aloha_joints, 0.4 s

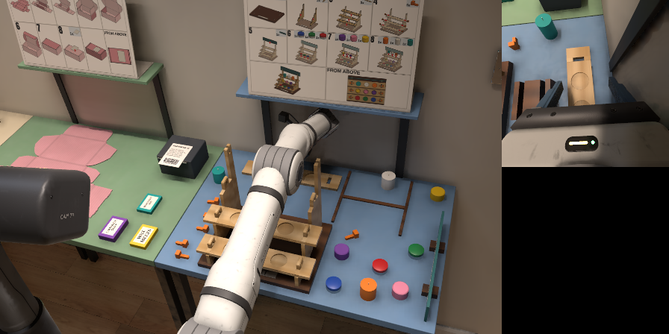R joints 24 71 45 44 70 -108, 797 -166 42, 27 59 -76, 91 -41 0, 88. Torso joints 480. Base. Camera -417 -141 1090, 75 4 -66, -4 -99 -11
[0.413, 1.241, 0.791, 0.760, 1.214, -1.878, 0.80, 0.480, 0.000, 0.000, 0.000]

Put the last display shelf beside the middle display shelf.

[0.410, 1.200, 0.878, 0.736, 1.173, -1.903, 0.63, 0.480, 0.000, 0.000, 0.000]
